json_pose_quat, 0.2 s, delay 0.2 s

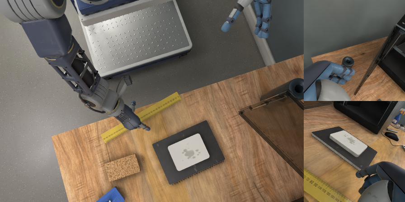R 676 -129 43, -8 38 -92, 98 19 0, 63, tips 13 -12 103, 13 90 103, 5 38 67, -9 34 62. L 617 139 415, 73 -43 -53, -27 -89 35, 81, tips 13 10 103, 18 -89 104, 3 -89 105, -11 -90 102. Camera 787 -130 953, -16 6 -99, 32 95 0
{"right": {"position": [0.676, -0.129, 0.043], "rotation": [0.156, -0.622, -0.757, -0.125], "gripper": 0.063, "thumb": [0.013, -0.012, 0.103], "index": [0.013, 0.090, 0.103], "middle": [0.005, 0.038, 0.067], "ring": [-0.009, 0.034, 0.062]}, "left": {"position": [0.617, 0.139, 0.415], "rotation": [0.225, 0.873, -0.045, 0.431], "gripper": 0.081, "thumb": [0.013, 0.010, 0.103], "index": [0.018, -0.089, 0.104], "middle": [0.003, -0.089, 0.105], "ring": [-0.011, -0.090, 0.102]}}

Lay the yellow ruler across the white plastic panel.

{"right": {"position": [0.676, -0.129, 0.042], "gripper": 0.054, "thumb": [0.013, -0.003, 0.104], "index": [0.013, 0.082, 0.104], "middle": [0.005, 0.036, 0.063], "ring": [-0.008, 0.034, 0.056]}}
